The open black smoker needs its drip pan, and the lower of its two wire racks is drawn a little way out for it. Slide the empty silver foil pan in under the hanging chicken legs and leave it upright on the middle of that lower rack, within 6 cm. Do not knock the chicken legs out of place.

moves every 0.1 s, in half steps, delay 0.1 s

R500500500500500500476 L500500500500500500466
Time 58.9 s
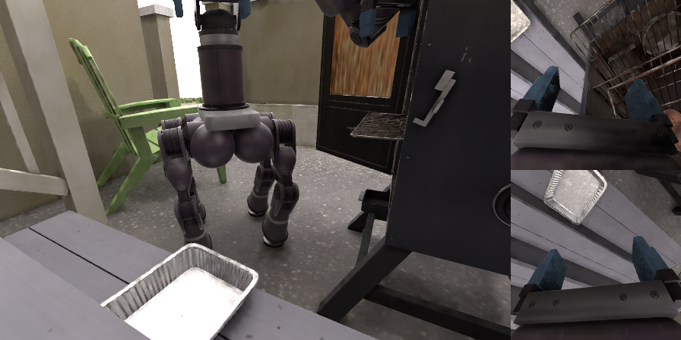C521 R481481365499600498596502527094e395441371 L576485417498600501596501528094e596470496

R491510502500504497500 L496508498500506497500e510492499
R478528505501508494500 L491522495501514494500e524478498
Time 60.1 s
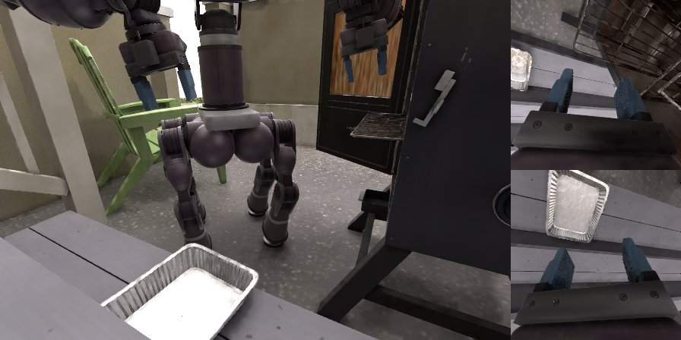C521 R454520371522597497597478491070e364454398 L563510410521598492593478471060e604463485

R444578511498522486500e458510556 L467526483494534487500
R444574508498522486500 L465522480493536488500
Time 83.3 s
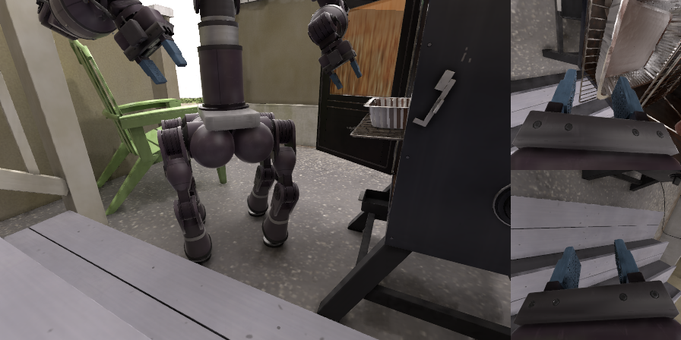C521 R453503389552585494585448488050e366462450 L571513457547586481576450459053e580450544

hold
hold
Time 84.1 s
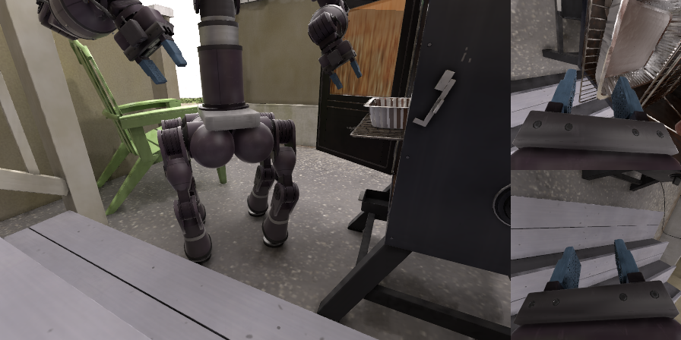C521 R453503389552585494585448488050e366462450 L571513457547586481576450459053e580450544

hold
hold
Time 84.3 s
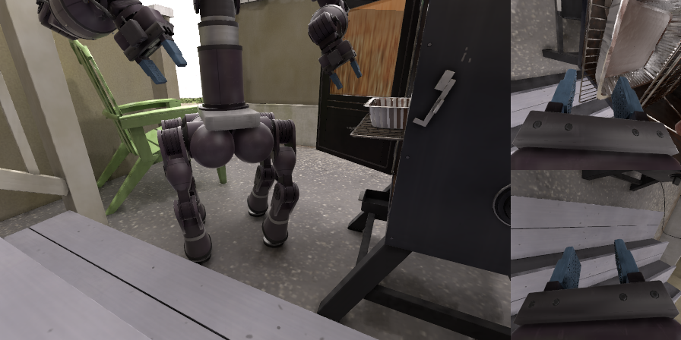C521 R453503389552585494585448488050e366462450 L571513457547586481576450459053e580450544

done
